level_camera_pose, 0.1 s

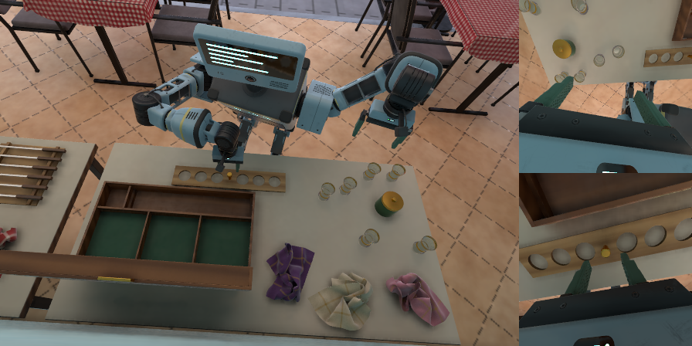R -63 928 556, 0 100 0, -100 0 4, 54. L 390 638 505, 0 100 0, -94 0 34, 110. Base. Camera 1022, 5 86 50, 100 -6 0
R484732389500600500400500504054 L598660376500600500406500534110 B500500500

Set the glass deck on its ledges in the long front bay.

R484735389500600500400500504047
